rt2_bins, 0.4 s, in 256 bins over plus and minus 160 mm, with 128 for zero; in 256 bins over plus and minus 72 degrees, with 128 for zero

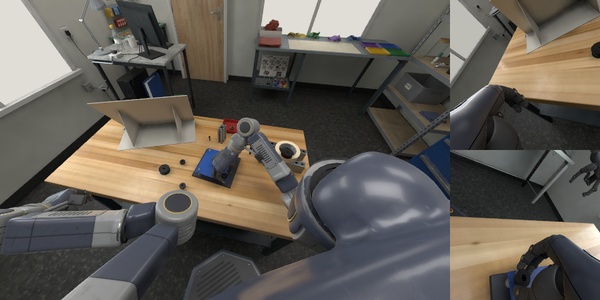R 398 -205 865, 0 0 -100, -6 100 0, 20, tips 15 28 125, 23 63 125, 6 63 125, -10 41 58, -21 41 53. L 462 258 942, 0 0 -100, -100 0 0, 73, tips 15 -3 125, 24 -91 126, 6 -91 126, -10 -40 66, -21 -39 60. Base. Head -30 50. Camera 101 -40 1437, 56 -32 -76, -50 -87 0

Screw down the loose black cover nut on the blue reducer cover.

0 129 129 128 128 128 38 241 128 128 128 128 128 128 128 128 128 128 129 127 128 129 127 128 128 128 128 128 128 61 128 128 128 128 128 128 128 128 128 128 128 128 128 128 128 128 128 128 128 128
